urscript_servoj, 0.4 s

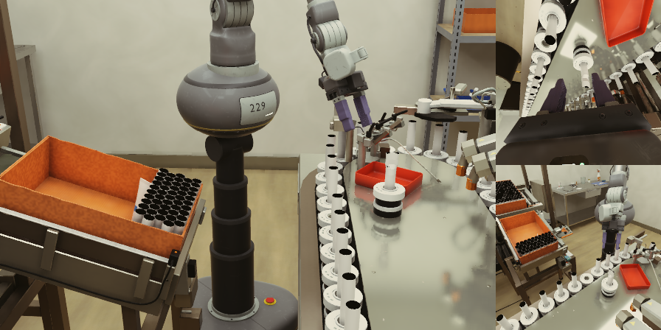R joints 11 41 3 108 17 1 -22, 604 -77 205, 49 -4 -87, 7 100 0, 50. Torso joints 385. Camera 1456 -1140 641, -71 60 -38, 65 76 -1
servoj([0.1865, 0.7191, 0.0503, 1.8930, 0.3026, 0.0192, -0.3845])
rq_move(120)
set_torso([0.385])

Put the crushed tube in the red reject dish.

servoj([0.1509, 0.8593, 0.0823, 1.8052, 0.3155, -0.1487, -0.3538])
